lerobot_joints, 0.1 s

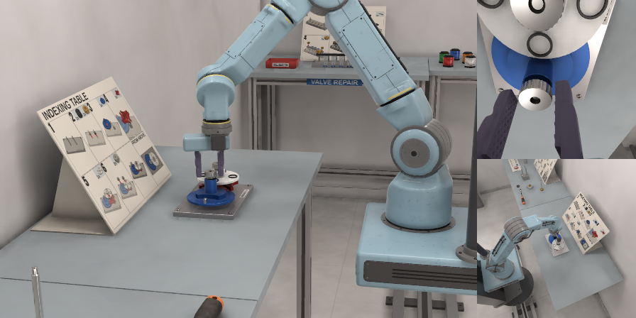R joints 15 29 33 112 -35 53 -93, 511 78 889, 0 0 -100, -95 -32 0, 38. Torso joints 431. Base. Camera 82 1655 1387, 23 -93 -28, -97 -23 -2
{"j1.pos": 14.8, "j2.pos": 28.9, "j3.pos": 32.7, "j4.pos": 111.6, "j5.pos": -35.4, "j6.pos": 53.1, "j7.pos": -93.1, "grip.pos": 53, "t1.pos": 431.1, "forward.pos": 0.0, "left.pos": 0.0, "turn_left.pos": 0.0}

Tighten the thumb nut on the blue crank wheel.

{"j1.pos": 19.8, "j2.pos": 30.9, "j3.pos": 38.6, "j4.pos": 110.9, "j5.pos": -40.5, "j6.pos": 55.0, "j7.pos": -117.3, "grip.pos": 53, "t1.pos": 431.1, "forward.pos": 0.0, "left.pos": 0.1, "turn_left.pos": 0.0}
